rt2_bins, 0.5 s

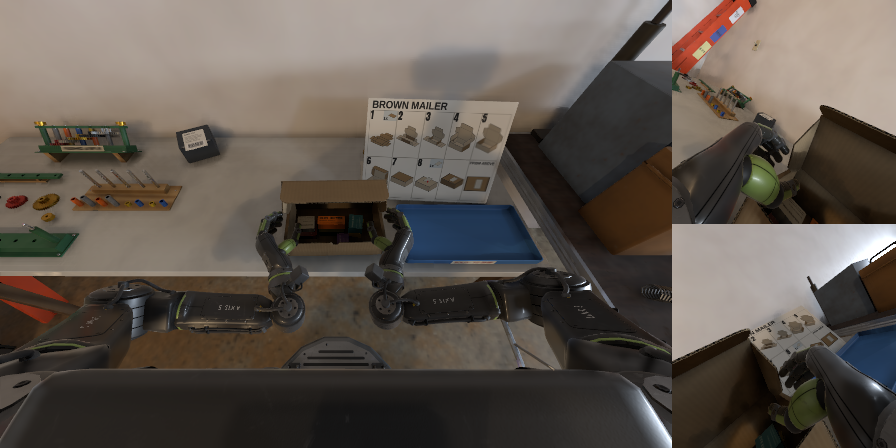R 437 -112 827, 90 36 -23, 42 -85 33, 36, tips 16 21 124, 22 77 124, 4 67 125, -12 70 122, -27 74 109. L 429 122 827, 93 -30 -23, -36 -87 -33, 35, tips 16 -21 125, 22 -74 124, 4 -69 124, -12 -66 121, -28 -70 110. Base. Head 0 55. Camera 93 0 1299, 57 0 -82, 0 -100 0

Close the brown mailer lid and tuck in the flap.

0 111 116 130 126 130 129 158 128 128 128 127 124 129 128 130 128 127 129 128 128 128 128 110 140 130 131 131 127 159 128 128 128 128 131 130 128 126 128 128 125 128 129 125 127 128 128 128 128 128
